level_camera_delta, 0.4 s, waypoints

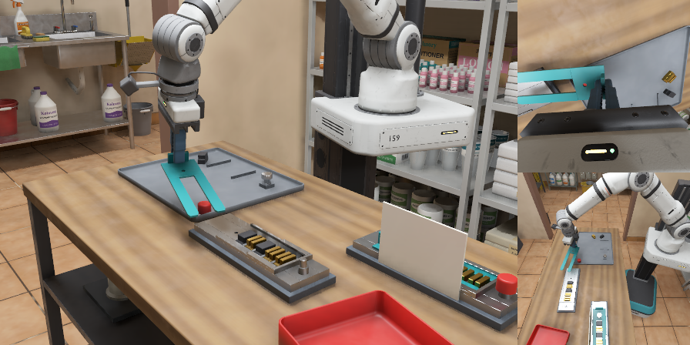R -153 323 998, -9 98 19, -40 -21 89, 5. Base. Camera 1316, 0 34 94, 100 0 0

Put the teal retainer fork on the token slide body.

R500517492501472501495 B500500500
